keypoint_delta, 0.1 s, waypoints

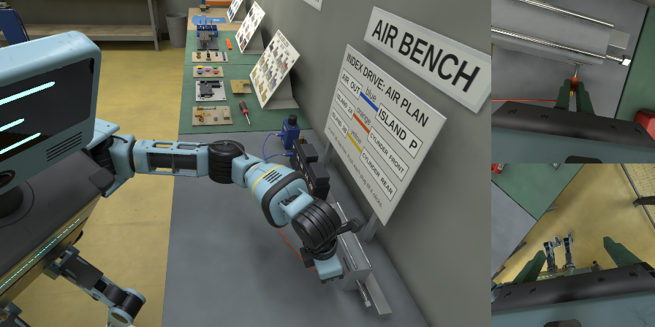R -257 295 -22, 0 100 0, -39 0 -92, 110. L 219 615 345, 33 94 6, 14 1 -99, 13. Base. Camera 672, 3 64 77, 100 -4 0

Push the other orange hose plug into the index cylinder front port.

R500500500 L518501505502498512506498488 B500500500
